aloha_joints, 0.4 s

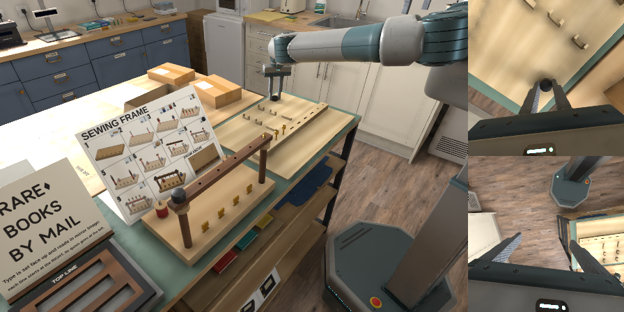R joints 111 56 -78 125 -63 107 -106, 438 -281 430, 0 0 -100, 0 100 0, 128. L joints 75 18 -93 56 82 -76 14, 750 160 27, 0 0 -100, 43 90 0, 32. Torso joints 823. Base. Camera -259 1015 679, 67 -41 -62, -53 -85 -2
[1.317, 0.317, -1.616, 0.982, 1.435, -1.334, 0.241, 0.25, 1.939, 0.979, -1.362, 2.176, -1.095, 1.860, -1.852, 1.00, 0.823, 0.000, 0.000, 0.000]

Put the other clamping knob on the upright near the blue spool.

[1.350, 0.371, -1.604, 1.086, 1.438, -1.375, 0.294, 0.00, 1.940, 0.978, -1.362, 2.177, -1.094, 1.860, -1.850, 1.00, 0.823, 0.000, 0.000, 0.000]
